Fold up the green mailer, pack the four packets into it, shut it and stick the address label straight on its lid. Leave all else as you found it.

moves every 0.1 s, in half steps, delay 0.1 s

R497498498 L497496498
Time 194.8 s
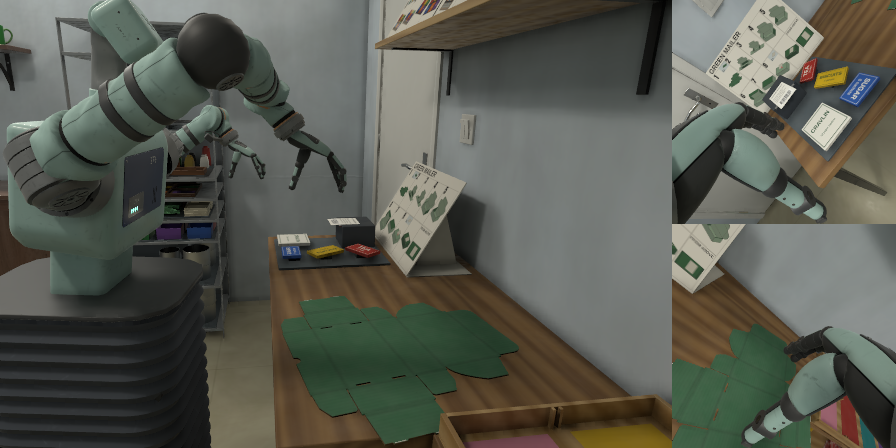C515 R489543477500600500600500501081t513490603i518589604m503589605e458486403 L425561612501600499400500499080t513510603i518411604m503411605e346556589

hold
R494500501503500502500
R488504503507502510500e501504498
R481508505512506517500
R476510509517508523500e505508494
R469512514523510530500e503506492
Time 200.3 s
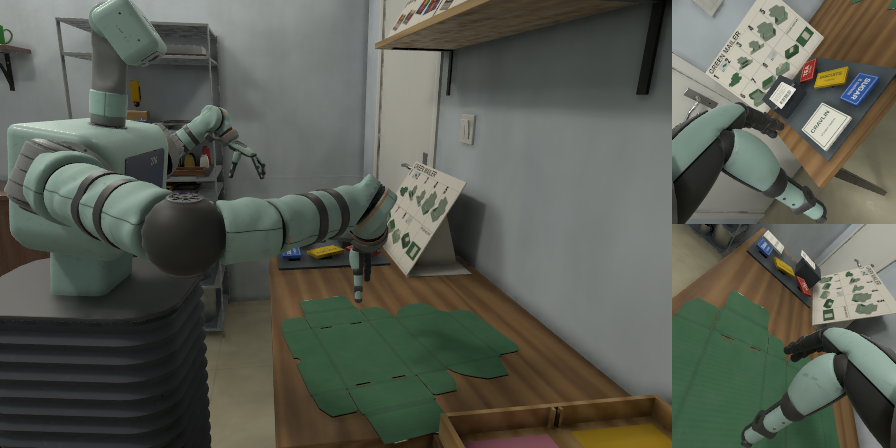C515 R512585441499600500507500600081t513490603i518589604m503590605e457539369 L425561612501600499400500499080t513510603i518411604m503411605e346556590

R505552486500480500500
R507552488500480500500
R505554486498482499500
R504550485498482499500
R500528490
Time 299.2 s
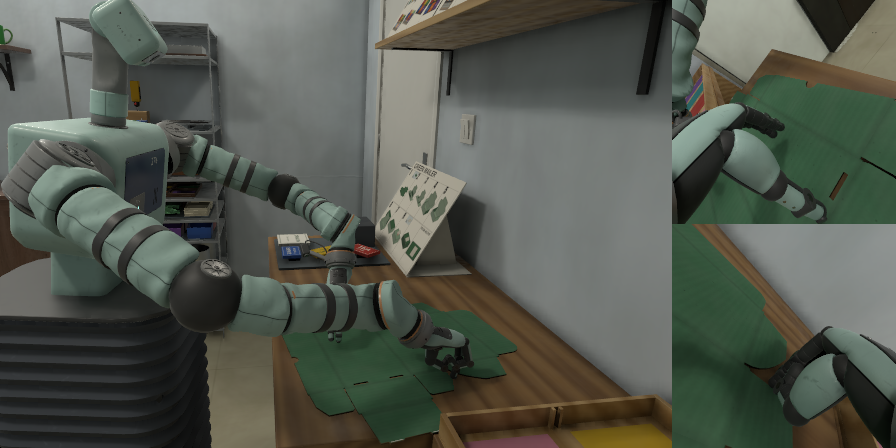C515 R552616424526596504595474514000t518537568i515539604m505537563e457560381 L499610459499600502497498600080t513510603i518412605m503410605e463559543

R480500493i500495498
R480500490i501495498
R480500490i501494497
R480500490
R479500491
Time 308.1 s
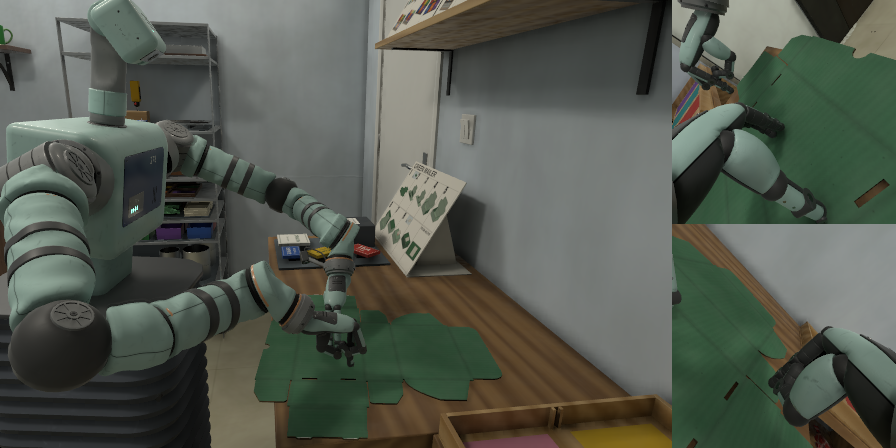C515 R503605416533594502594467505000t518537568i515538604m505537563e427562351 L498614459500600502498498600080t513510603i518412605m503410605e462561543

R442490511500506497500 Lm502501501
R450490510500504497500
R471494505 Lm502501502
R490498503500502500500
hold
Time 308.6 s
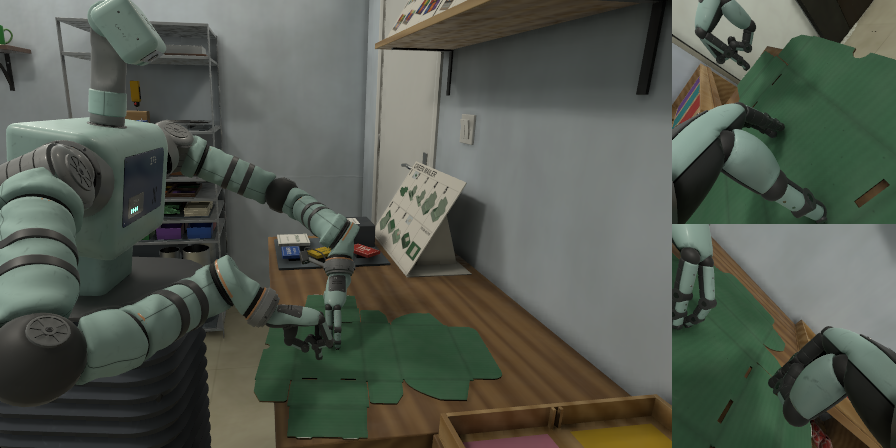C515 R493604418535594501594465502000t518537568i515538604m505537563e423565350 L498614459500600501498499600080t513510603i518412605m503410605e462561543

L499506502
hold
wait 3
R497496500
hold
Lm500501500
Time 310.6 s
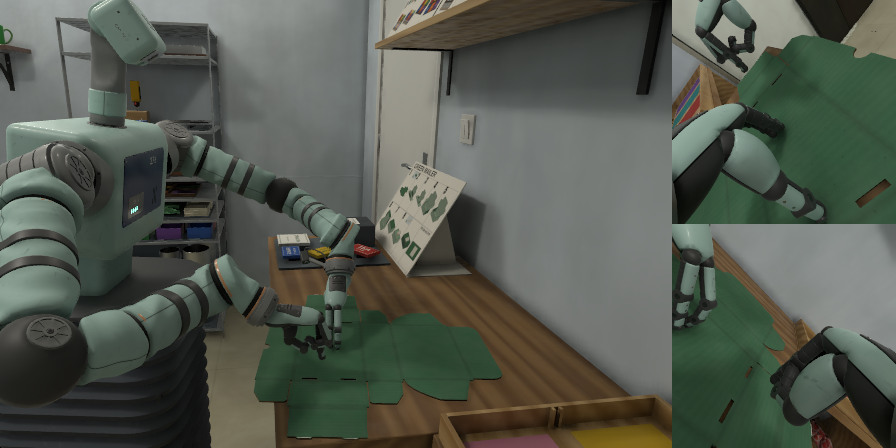C515 R493604418535594501594465501000t516533587i513556608m505537563e423565350 L499614459500600501498499600080t513510603i518412605m503410605e462561543

Rt497457517i500533496 Lm500501502
hold
Rt499487498
hold
hold
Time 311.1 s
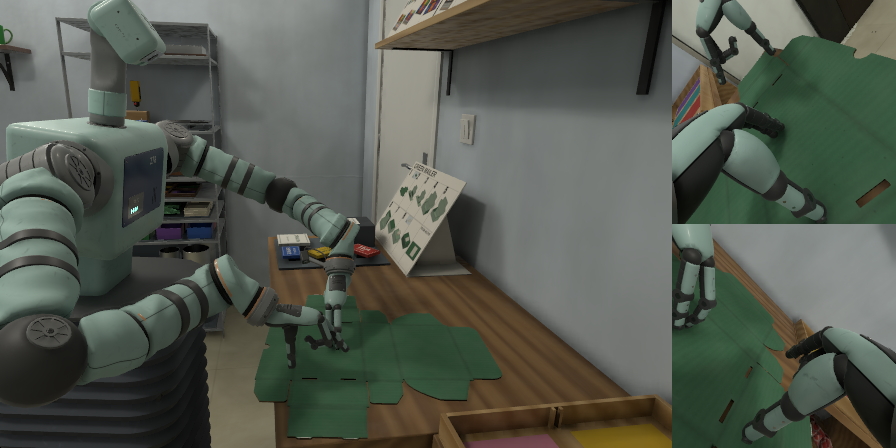C515 R493604418535594501594465501060t513490603i513588604m505537563e423565350 L499614459500600501498499600080t513510603i518412605m503411606e462561543

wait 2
Lm501501500
hold
R495498504t500503501i500497501
R473502515500500497500t500508501i500492499
R455506526501500496500t500511497i500488493
R448508528499500494500t500512492i500488489e482532511
R445508526499500494500t500511487i500490487 Lm500500501
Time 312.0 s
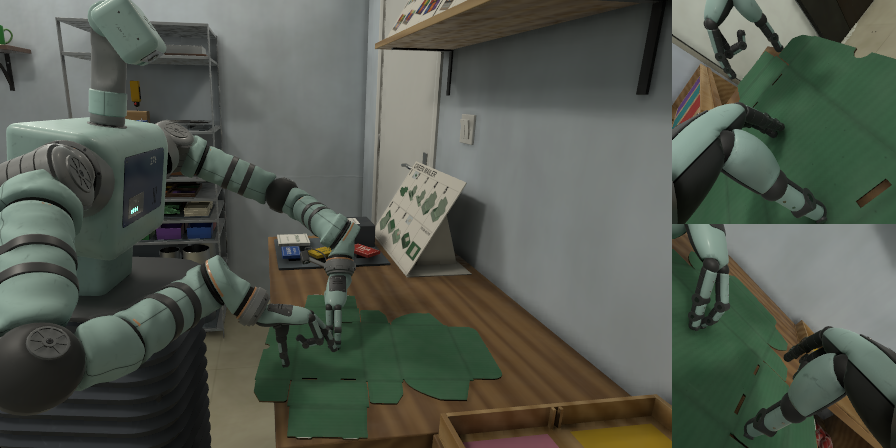C515 R486605421537593501593463501045t513499603i513576602m505537563e420570352 L499614459500600501498499600080t513510603i518412605m504410605e462561543

R445506526499500494500t500510489i500497494
R445504526499500494500t500504493i500497496
R447506527499500494500t500503498i500501500e477536517 Lm500501501
R449512527501500496500t500503501i501495498m500500499
R465530519t500501500i500499500m501500500
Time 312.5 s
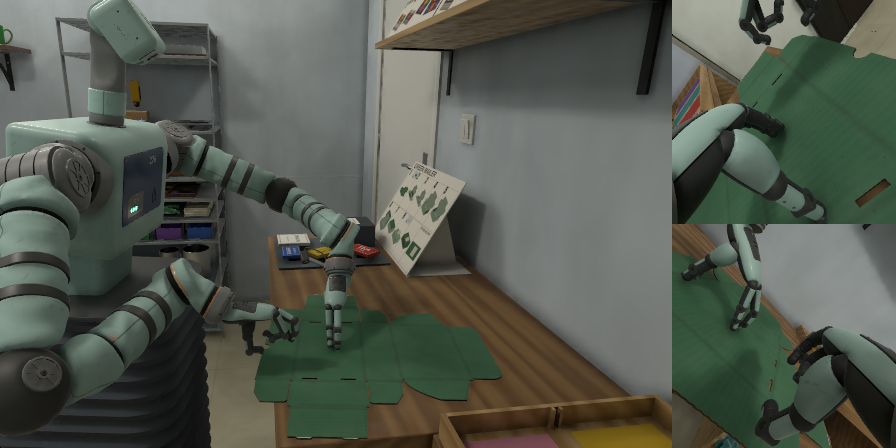C515 R472607428542591501591458501031t513510591i513569592m505537563e413580357 L499614459500600501498499600080t513510603i518412605m503410605e462561543

R480542510t500504499i500496499m500500499
R492528504t501509497i501492498m500500497
Rt500499499i500501500m500500501
Rm500500501
hold
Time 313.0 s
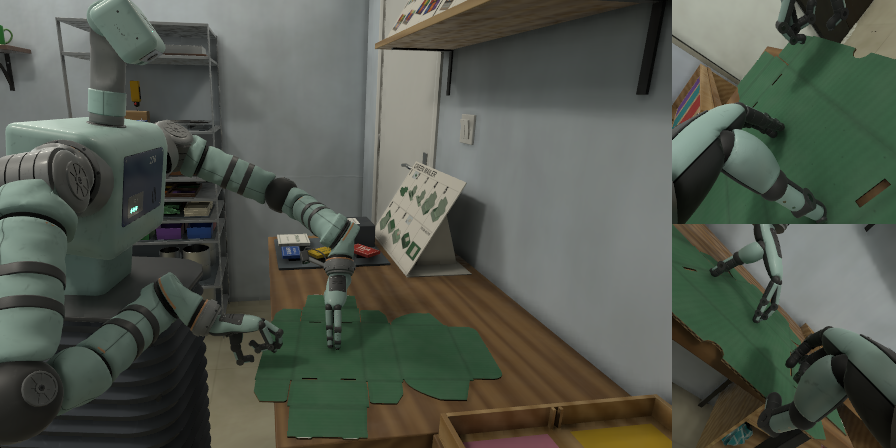C515 R468614431542591501591458501023t513515590i514564591m505537561e410583358 L499614459500600501498499600080t513510603i518412605m504410605e462561543

hold
hold
hold
R499498502
hold
hold
hold
hold
hold
hold
hold
hold
hold
hold
hold
Lm500502501
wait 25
R500510500
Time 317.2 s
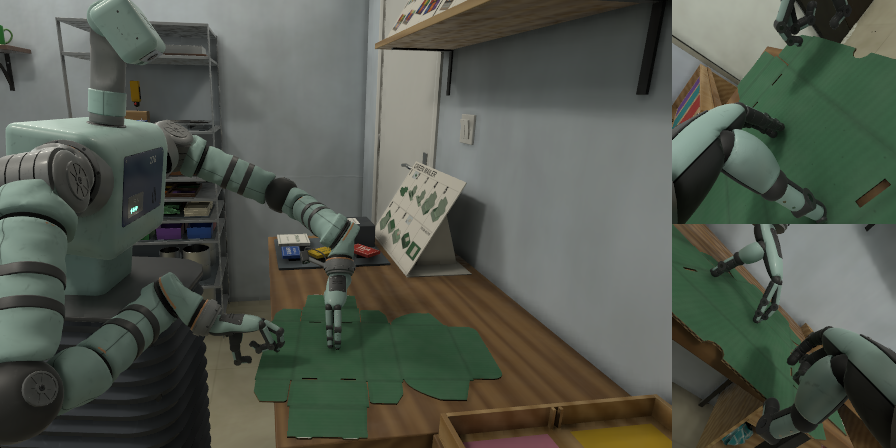C515 R468614431542591501591458501029t513511591i513567591m505537562e410583358 L499614459500600501498499600080t513510603i518412605m503410605e462561543

R500522500e506498499
R499526502
R500524500
R507516498
R514504498
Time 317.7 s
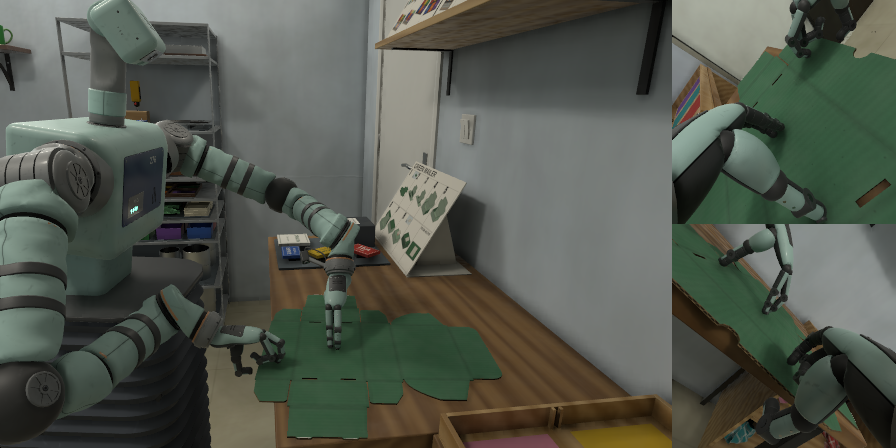C515 R469620430542591501591458501029t513511591i513567591m505537562e410583358 L499614459500600501498499600080t513510603i518412605m503410605e462561543

R518498499
R519498502
R519498502
R519498502
R514494501
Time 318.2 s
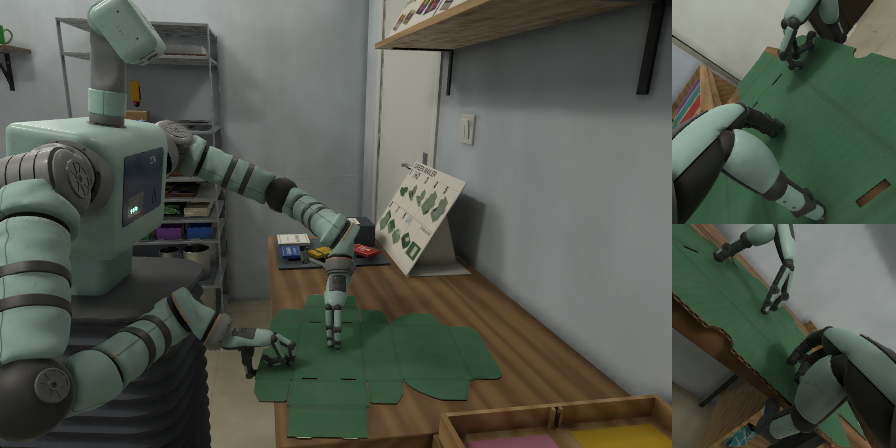C515 R474621430542591501591458501029t513511591i513567591m505537562e413583359 L499614459500600501498499600080t513510603i518412605m503410605e462561543

R507488500
R499482502e510494497
R496480502
R497478500
R499476502
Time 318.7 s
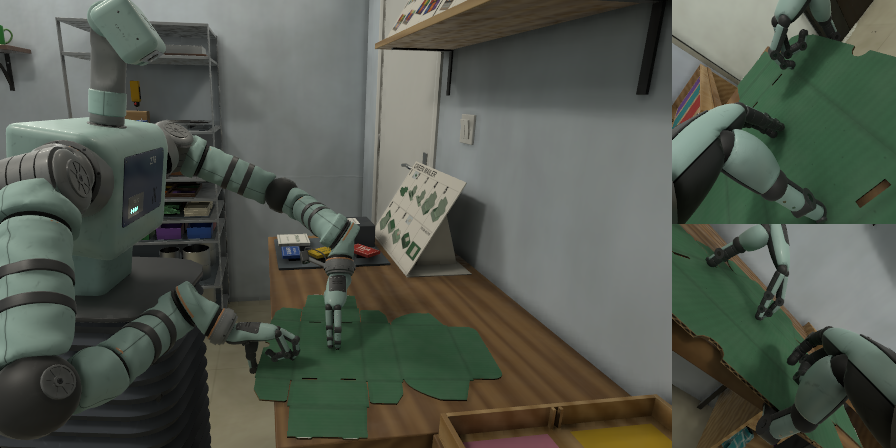C515 R475617431542591501591458501029t513510591i513567591m505537562e415582358 L499614459500600501498499600080t513510603i518412605m504410605e462561543

R502476501
R504474501t500501499
R506474499 Lm500501502
R508476499
R512476501t500502499
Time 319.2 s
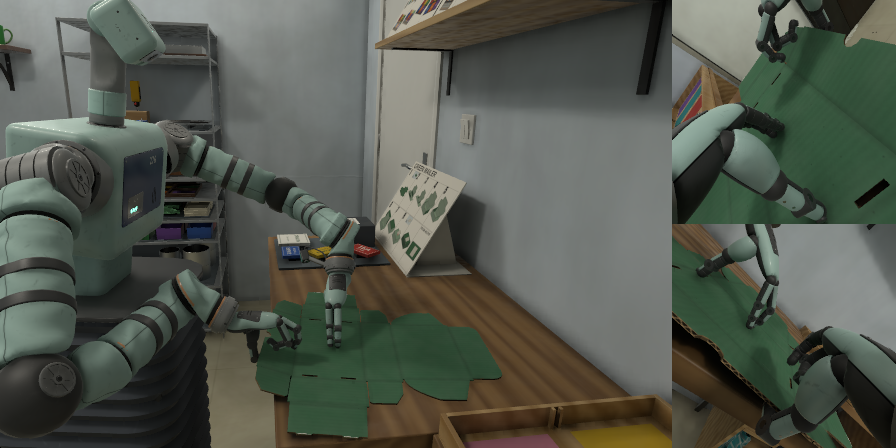C515 R477611430542591501591458501030t513510591i513567591m505537562e416581358 L499613459500600500498500600080t513510603i518412605m503410605e462561543

R513476503t499502499
R514476501e518490499
R514478501500500500500t500503499
R517480501t500503498
R519482502 Lm501502501
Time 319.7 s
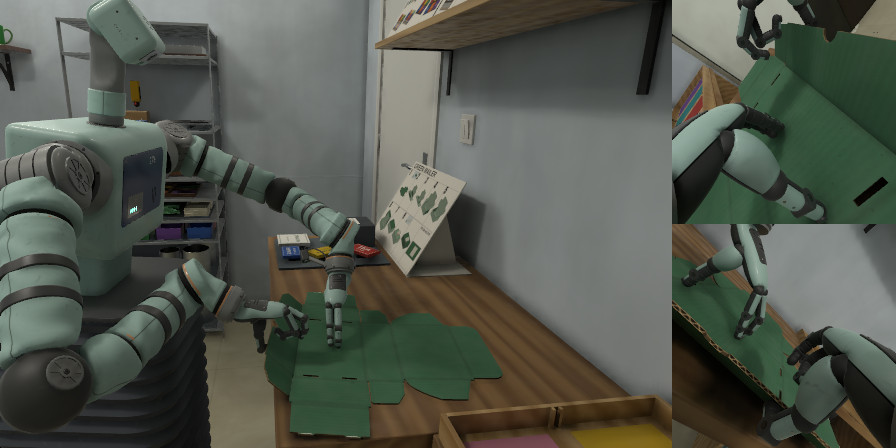C515 R480606430542591501591458502029t512511591i513567591m505537562e419579358 L499613459500600500498500600080t513510603i518412605m503410606e462561543

R520484500t501503498
R520486500
R522488501t501501499
R522492501 Lm502502501
R520492503
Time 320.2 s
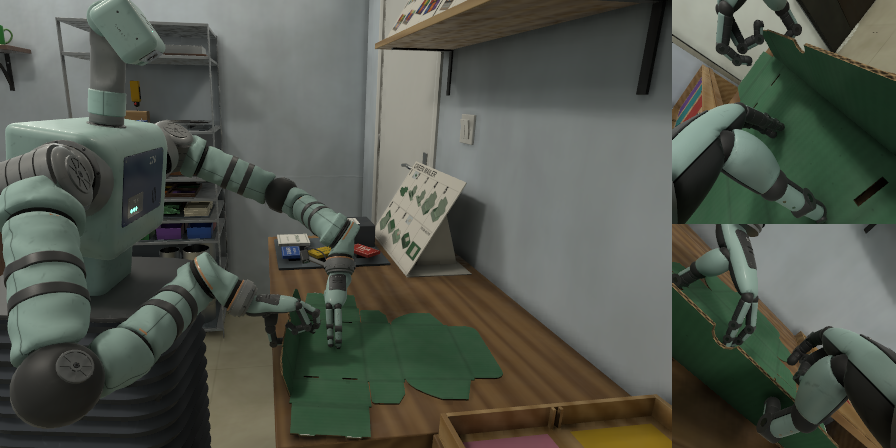C515 R486604430542591501591458501028t513512590i513567591m505537562e423578359 L499614459500600501498499600080t513510603i518412605m503410605e462561543

R518492503
R512494501
Lm502504501
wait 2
Rt500500499
Lm503505501
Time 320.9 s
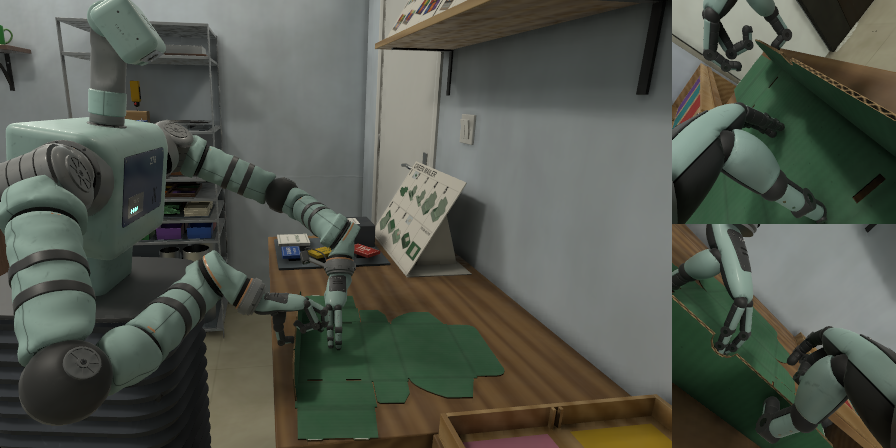C515 R488603431542591501591458501029t513511590i513567591m505537562e424577359 L499614459500600501498499600080t513511603i518412605m503409605e462561543

hold
Rt499500499
hold
Lm503506502
hold
hold
hold
Lm503507501
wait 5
Lm502507502
hold
hold
hold
Lm501507502
Rt499500500
hold
hold
hold
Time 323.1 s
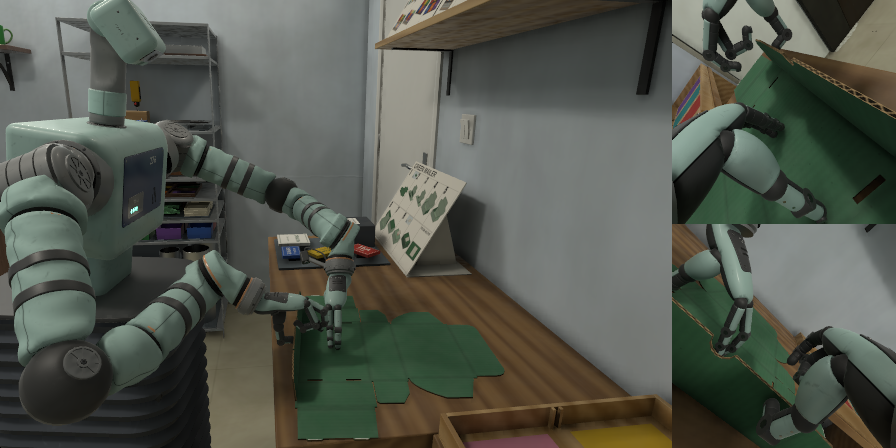C515 R488603431542591501591458501029t513511591i513567591m505537562e424577360 L499614459500600501498499600080t513511603i518412605m503410605e462561543

hold
hold
Rt500501499
hold
Lm501507501
hold
Rt500501499
L496506505
hold
Rt500501499
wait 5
R497500500
R486504495e494494491
R476510489 Lm502507502
R473514492
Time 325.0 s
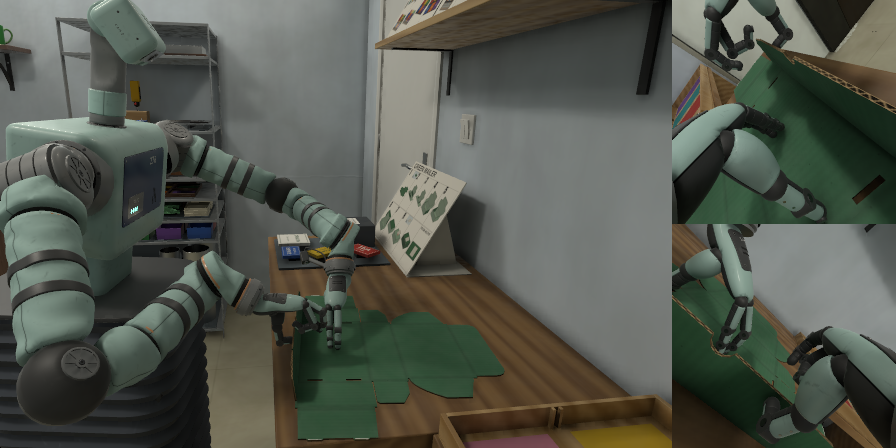C515 R486604430542591501591458501028t513512590i513567591m505537562e422577358 L499614459500600501498499600080t513511603i518412605m503410605e462561543

R478512496t499500500
R486508499
hold
hold
hold
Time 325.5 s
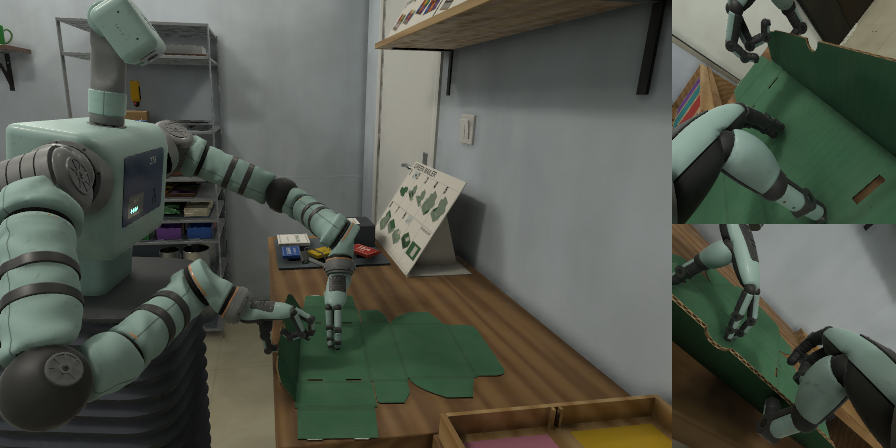C515 R482607429542591501591458501028t513512590i513567591m505537562e420578357 L499614459500600501498499600080t513511603i518412605m503410605e462561543

hold
Lm502507501
Rt500499500
hold
hold
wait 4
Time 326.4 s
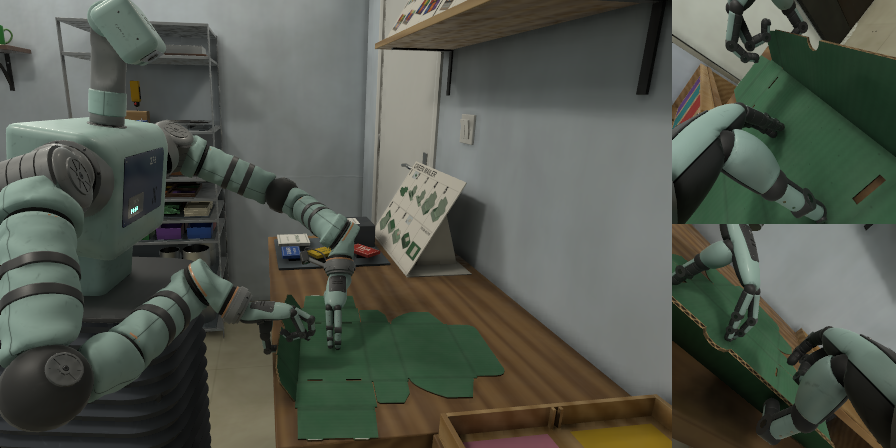C515 R482607429542591501591458501029t513511591i513567591m505537562e420578357 L499614459500600501498499600080t513511603i518412605m503410605e462561543

hold
Lm502507502
Rt500501500
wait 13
Lm501508501
hold
hold
hold
Rt500500499
Lm502507502
hold
hold
Rt499500500
hold
hold
hold
hold
hold
R489502502
R478510499
R478514499
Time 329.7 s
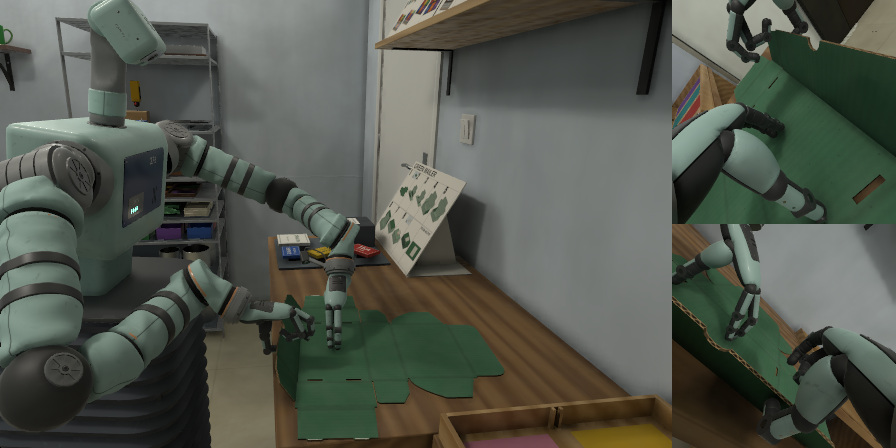C515 R480608429542591501591458501029t513511590i513567591m505537562e418578357 L499614459500600501498499600080t513511603i518412605m504410605e462561543

R484516501
R490510503
R496502502t501500500
hold
hold
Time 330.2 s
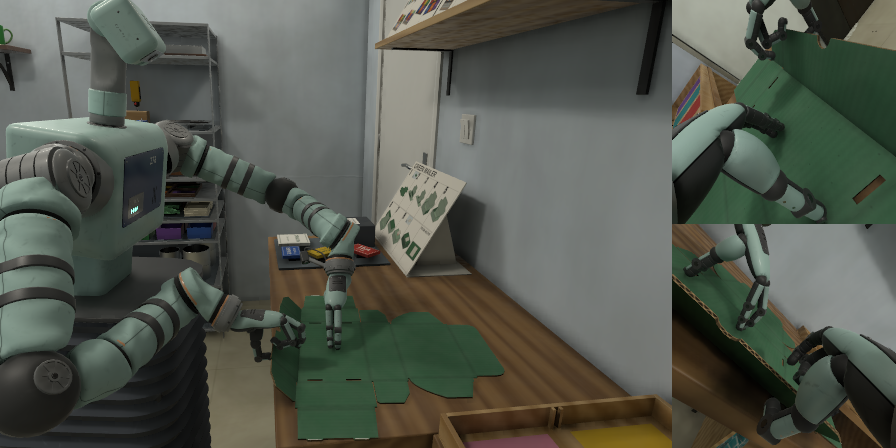C515 R478611428542591501591458501029t513511590i513567591m505537562e416579357 L499614459500600501498499600080t513511603i518412605m503411605e462561543

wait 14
Lm501508501
hold
hold
hold
hold
hold
hold
hold
Lm502507502
hold
hold
hold
hold
hold
hold
hold
hold
Lm501507502
hold
hold
hold
hold
hold
hold
hold
hold
hold
hold
hold
Lm502507501
hold
hold
hold
hold
Lm501507501
hold
hold
hold
hold
Lm501507502
hold
hold
hold
hold
hold
hold
Lm502507502
hold
hold
hold
hold
hold
hold
hold
hold
hold
hold
hold
hold
Lm501506501
hold
hold
hold
hold
hold
hold
L498496503503498502500
L500488503503494502500
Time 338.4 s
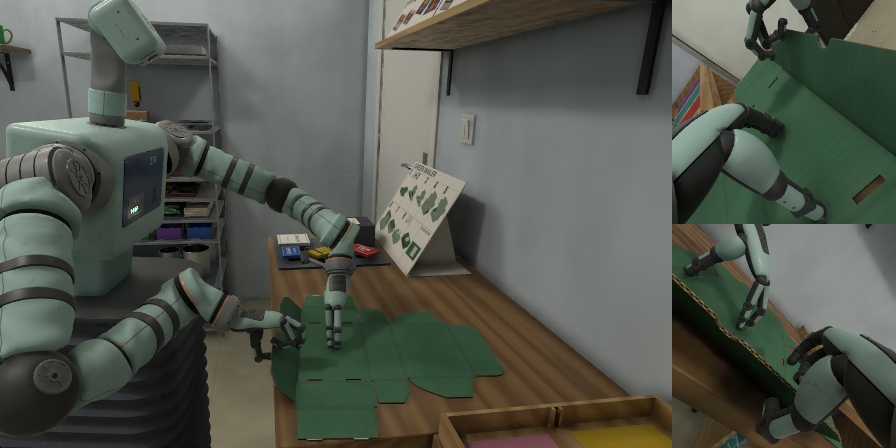C515 R478611428542591501591458501029t513511590i513567591m505537562e416579357 L499614459500600501498499600080t513511603i518412605m504411605e462561543

L510488500
L519492502m499497499
L522494501m499495499
L520498500501500498500m499495499
L513504500
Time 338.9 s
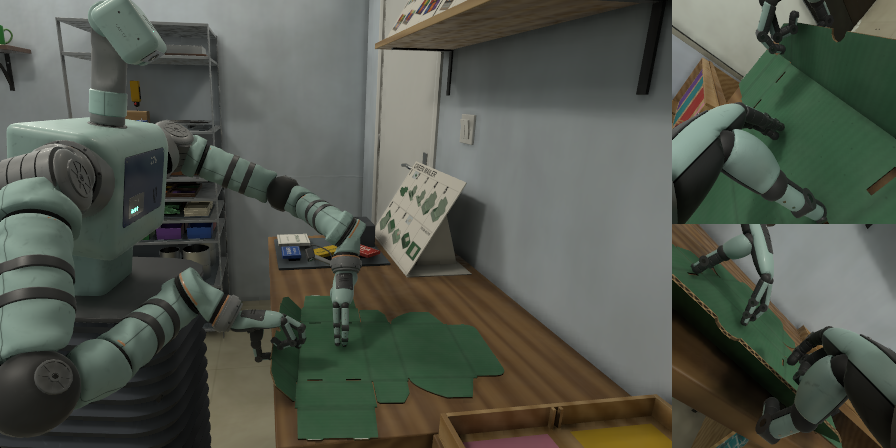C515 R478611428542591501591458501029t513511590i513567591m505537562e416579357 L503613459499600503495497600080t513511603i518412605m504412606e463560540

L506508499
L500510500503500500500
L499510502
hold
hold
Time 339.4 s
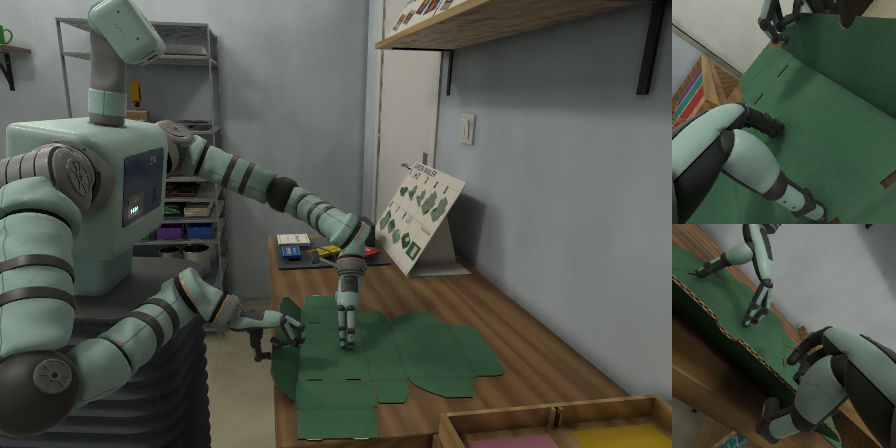C515 R478611428542591501591458501029t513511590i513567591m505537562e416579357 L505614458499600503495497600080t513511603i518412605m504411604e463560538

R500498500
Lm499499501
hold
hold
Lm499499502
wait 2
R509490502
R516480502e520490500 Lm498498501
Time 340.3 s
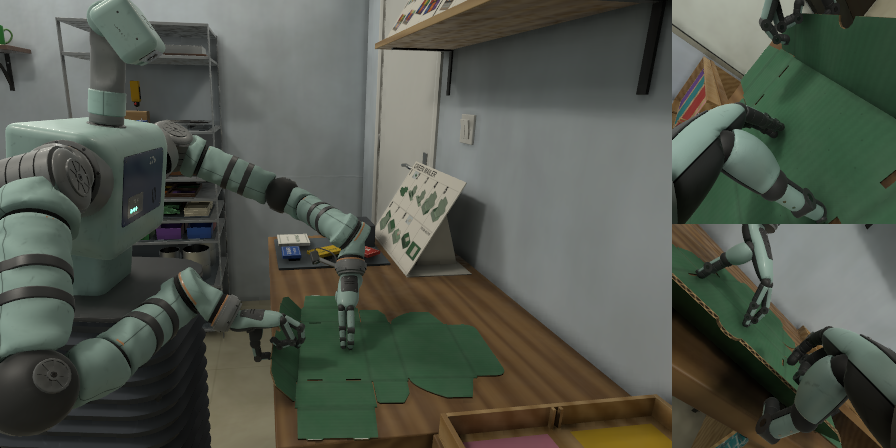C515 R478610429542591501591458501029t513511590i513567591m505537562e416579357 L505614458500600502495498600080t513511603i518412605m504411606e463560539

R520478500
R520480500
R522482501 Lm498498500
R523484500t499500500
R524486501
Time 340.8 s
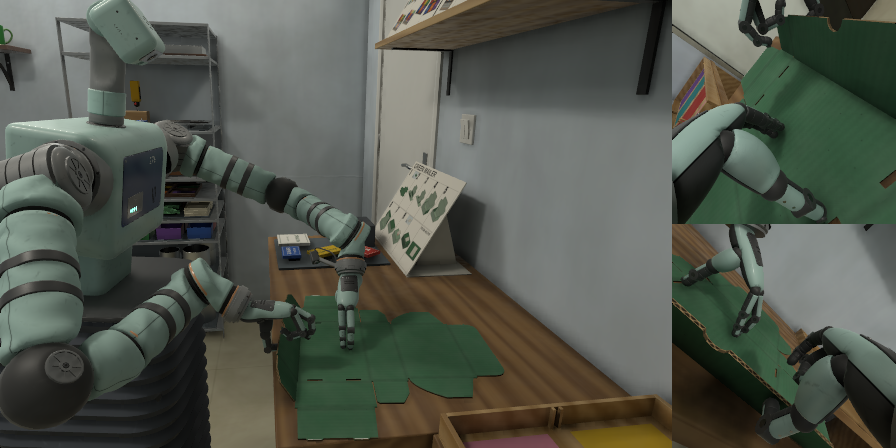C515 R483606429542591501591458501029t513511591i513567591m505537562e421577357 L505614458499600502495498600080t513511603i518412605m503411606e463560539

R526490502
R526490502t500501500
R524492501
R524494501
R523496503t501502499e519490505 Lm501500501
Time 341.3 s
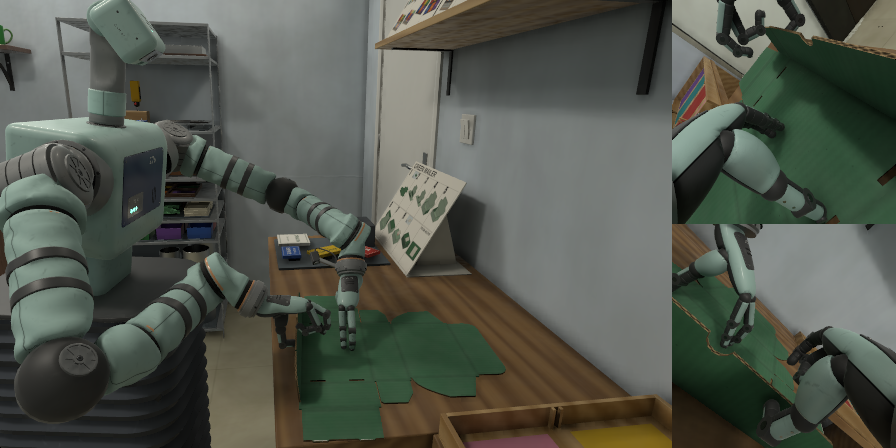C515 R490604429542591501591458501030t512510591i513567591m505537562e425576359 L505614458500600502495498600080t513511603i518412605m501409605e463560538

R523500503t501502499 Lm502501501
R523502503
R520504503t501502499 Lm503502501
R518506503
R515508504t501502499 Lm503502501
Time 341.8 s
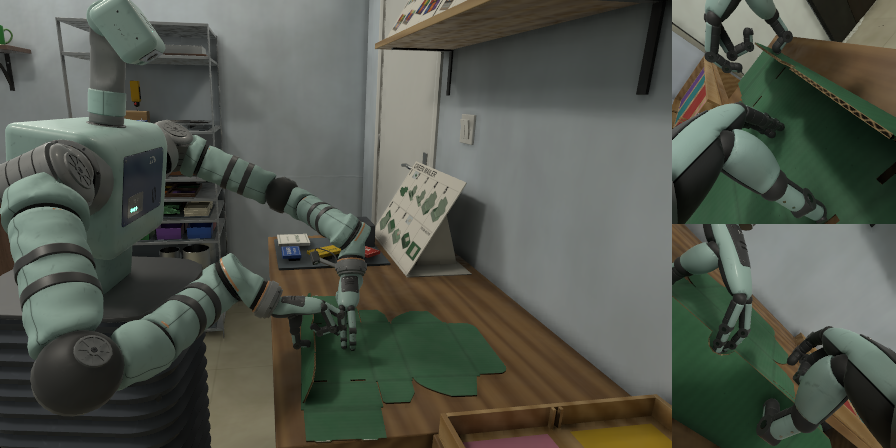C515 R496605429542591501591458501029t513511591i513567591m505537562e428574360 L505614458500600502495498600080t513511603i518412605m502409605e463560538

R513508503 Lm503503501
R509508502 Lm504503501
R507506500
hold
Lm504504502
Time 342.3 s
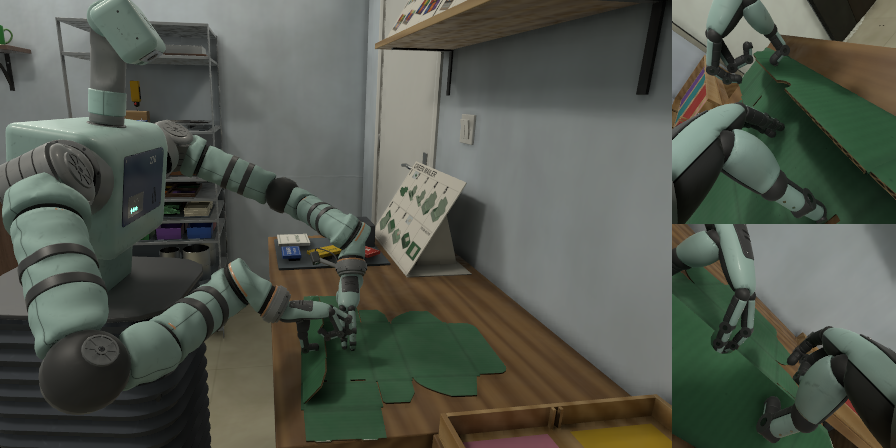C515 R499607430542591501591458501028t513512590i513567591m505537562e429575361 L505614458500600502494498600080t513511603i518412605m502409605e463560538

hold
Lm504505502
Rt500499500
hold
Lm504505502
Lm504506502
hold
hold
Rt500499500 Lm505506501
Lm505507501
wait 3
Lm502506502
hold
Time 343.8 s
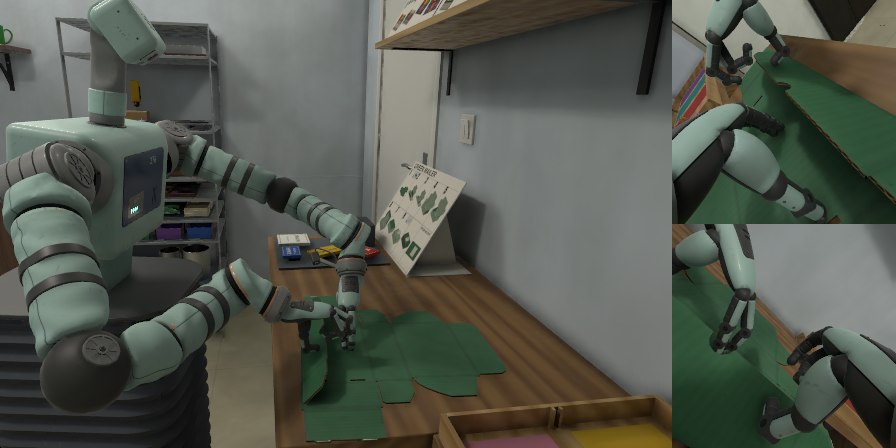C515 R499606430542591501591458501029t513511590i513567591m505537562e429575361 L505614458500600502495498600080t513511603i518412605m504410605e463560538

hold
Rt500499500 Lm502507502
hold
Lm501507502
hold
hold
hold
hold
Lm501507502
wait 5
Lm501507502
hold
hold
hold
hold
R497500500
R489494502
R480488500
R473486499t501500500
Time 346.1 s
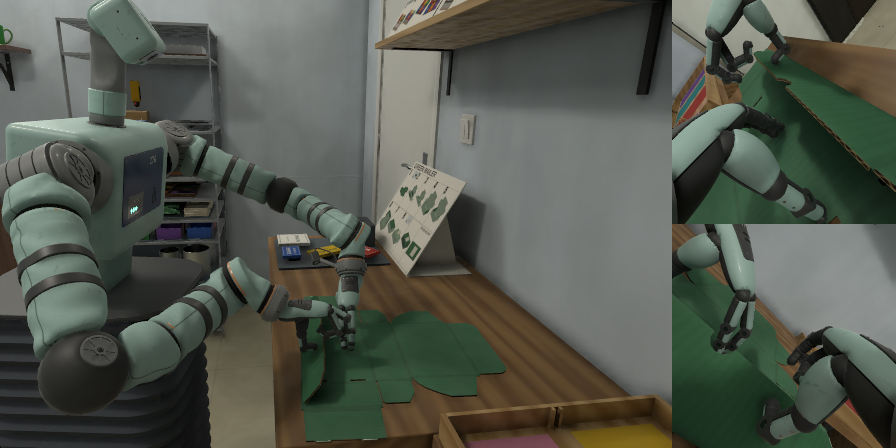C515 R497605430542591501591458501029t513511591i513567591m505537562e428575360 L505614458500600502495498600080t513511603i518412605m504410605e463560538

R468488499e490498490 Lm500506501
R464490498
R464494498
R467498497t500501500
R468502499
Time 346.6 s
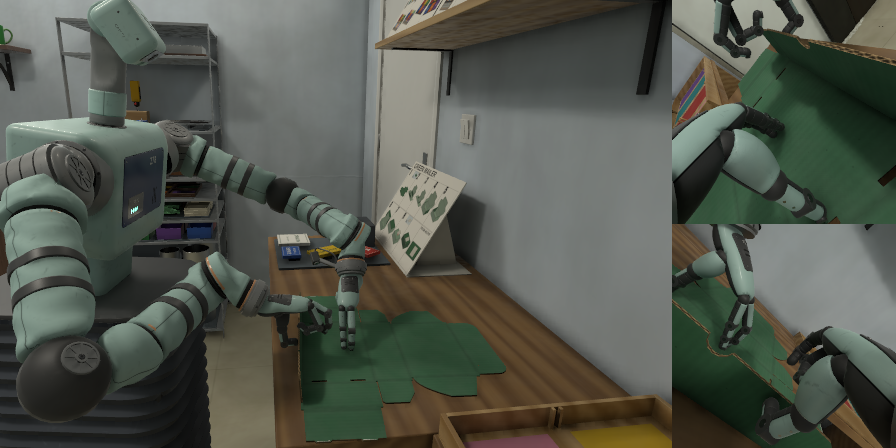C515 R488603429542591501591458501029t514511591i513567591m505537562e424576358 L505614458500600502495498600080t513511603i518412605m503410605e463560538

R472506501
R476506502
R484504501 Lm501506502
hold
hold
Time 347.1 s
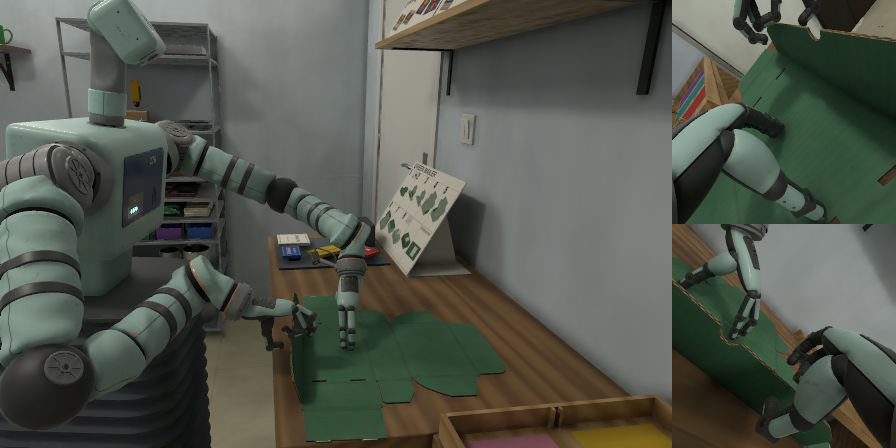C515 R483605428542591501591458501028t513511591i513567591m505537562e420577357 L505614458500600502495498600080t513511603i518412605m503410605e463560538

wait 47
R500498503
R507498508 L495510504504500501500
R512496511 L496510505502500501500
R513494510e517498508 Lm501505502
R511492506
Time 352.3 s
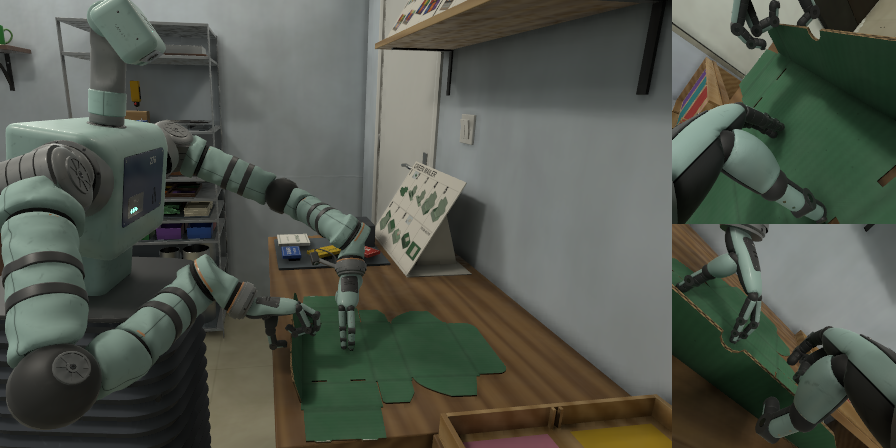C515 R485605430542591501591458501028t513511591i513567591m505537562e422578359 L505614458500600501495499600080t513511603i518412605m503410605e463561539

R510492503 L496508502504500501500
R510492503
R510494503 Lm501505501
R510496503
R512496504t499500500
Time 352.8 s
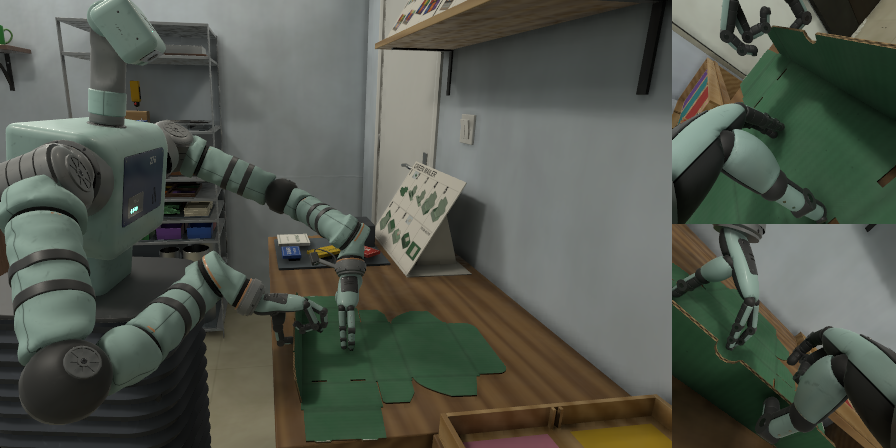C515 R488604431542591501591458501028t513511591i513567591m505537562e425577360 L505614458500600500494500600080t513511603i518412605m503411605e463561539

R513496503
R513496503
R513496503
R512498501
R512498501
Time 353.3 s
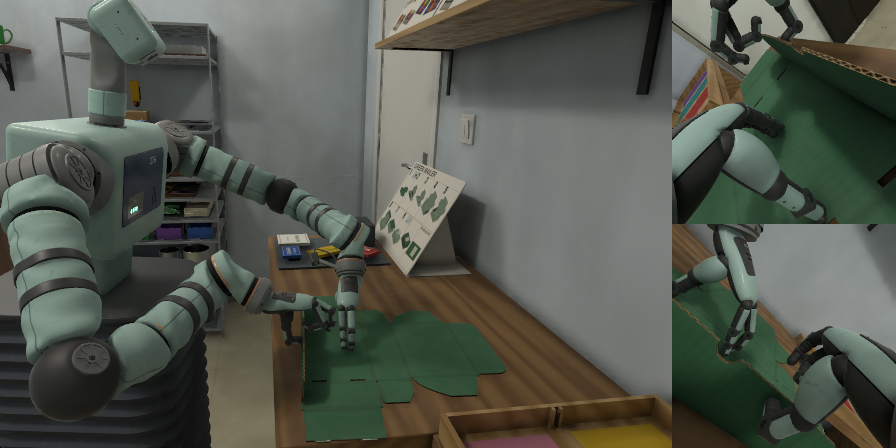C515 R492603431542591501591458501029t513511591i513567591m505537562e427577361 L505614458500600500494500600080t513511603i518412605m503411605e463561539

R512498501
R512498501t500500499
R512500501
R510502503e510492500
R509502502
